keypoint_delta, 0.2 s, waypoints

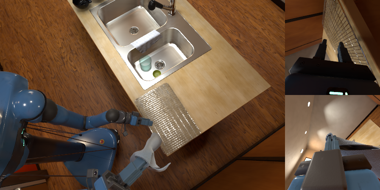R -43 507 -15, 74 -4 67, 43 80 -42, 3. L -46 1050 193, 88 46 -9, -38 82 42, 36. Camera 2061, -8 94 33, 100 8 0

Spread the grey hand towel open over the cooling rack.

R484498520531510464527495458 L493499504513480496500481484
